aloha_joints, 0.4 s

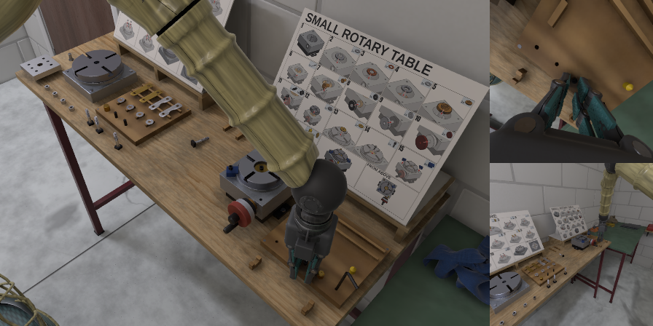R joints 125 18 -44 92 -140 43 -93, 606 -733 896, -1 0 -100, 35 -94 0, 16. Torso joints 656. Base. Camera 181 -946 1650, 53 45 -71, 65 -76 0
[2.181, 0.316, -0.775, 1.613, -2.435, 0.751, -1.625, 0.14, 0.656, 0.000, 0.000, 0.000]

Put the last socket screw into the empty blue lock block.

[2.183, 0.315, -0.777, 1.613, -2.436, 0.754, -1.625, 0.00, 0.656, 0.000, 0.000, 0.000]
